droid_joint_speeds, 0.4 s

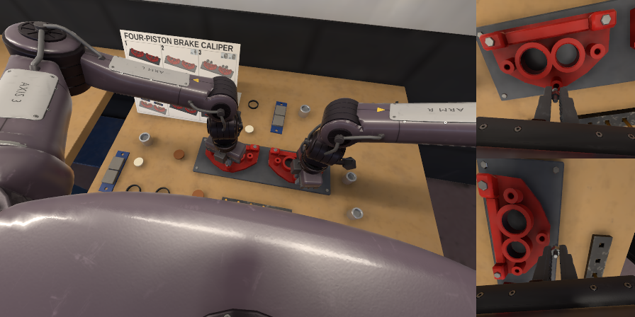R joints 92 38 -119 119 -65 -12 -111, 358 -139 94, 0 0 -100, -99 -15 0, 11. L joints 84 31 -110 109 -70 -13 152, 383 99 82, 0 0 -100, -25 -97 0, 11. Torso joints 861. Base. Camera 116 11 690, 42 8 -90, 19 -98 0

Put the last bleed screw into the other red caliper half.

[0.06, -0.09, -0.15, -0.21, 0.16, 0.11, -1.33, 1.00, 0.00, 0.00, 0.00, 0.00, 0.00, 0.00, 0.00, 1.00, 0.001, 0.000, 0.000, 0.000]
